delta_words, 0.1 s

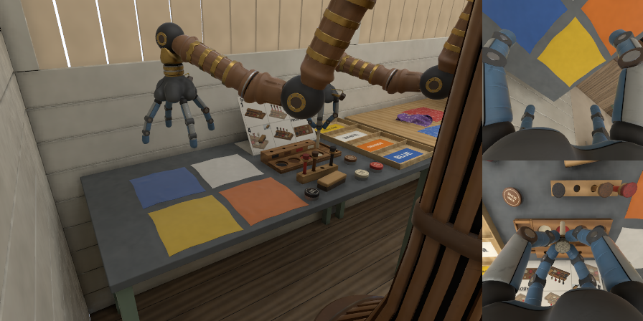R 335 441 1304, 0 100 -1, -97 0 25, 21, tips 0 -21 179, 20 0 179, 0 20 179, -21 0 179. L -200 342 954, 0 100 0, 86 0 51, 195, tips 0 110 179, 110 0 179, 0 -110 179, -110 0 179. Base. Camera 640, -1 42 91, 100 1 0

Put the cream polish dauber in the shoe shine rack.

R left 2 away 33 tipaway 0 close 15t500510495i485500492m500485492r515500492 L right 0 B500500500
